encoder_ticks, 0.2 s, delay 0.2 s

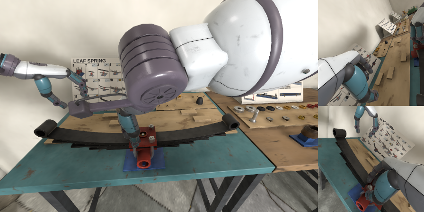R joints 151 34 -95 135 74 -76 84, 542 53 124, 0 -1 -100, 92 38 -1, 24, tips 22 35 153, 34 80 154, 9 80 154. L joints -23 105 70 110 116 -46 -20, 718 297 170, 17 -20 -96, -63 73 -26, 57, tips 21 -19 153, 30 -97 155, 6 -96 155. Torso joints 269. Base. Head -4 31. Camera 271 -7 391, 85 -6 -52, -7 -100 0
3771,2429,965,3589,2888,1183,3006,24,22,35,153,34,80,154,9,80,154,1790,3248,2847,3304,3373,1523,1823,57,21,-19,153,30,-97,155,6,-96,155,269,0,0,2048,2003,2401

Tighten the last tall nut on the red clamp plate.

3700,2516,998,3542,3031,1403,2458,24,22,36,153,34,79,154,9,80,154,1788,3249,2846,3304,3372,1524,1823,57,21,-19,153,30,-97,155,6,-96,155,270,0,0,2048,2003,2401
